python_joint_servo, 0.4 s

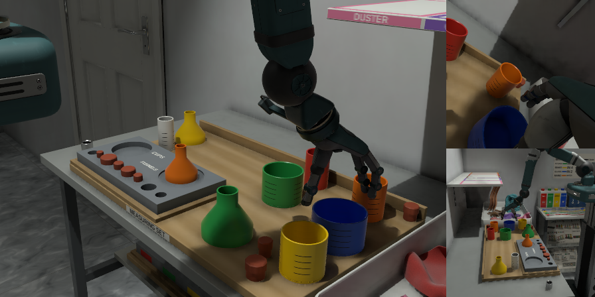R joints 19 57 112 -26 0, 558 -160 111, 0 0 -100, 94 -34 0, 96, tips 15 -12 123, 21 106 124, 4 106 125. Torso joints 841. Base. Camera -62 -587 477, 61 71 -37, 76 -65 1
arm.servo_j([0.340, 0.990, 1.958, -0.452, 0.006])
arm.gripper.move(0.096)
arm.move_thumb(0.015, -0.012, 0.123)
arm.move_index(0.021, 0.106, 0.124)
arm.move_middle(0.004, 0.106, 0.125)
torso.move(0.841)
base.move(0.000, 0.000, 0.000)

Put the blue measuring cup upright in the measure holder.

arm.servo_j([0.351, 1.082, 1.900, -0.487, -0.001])
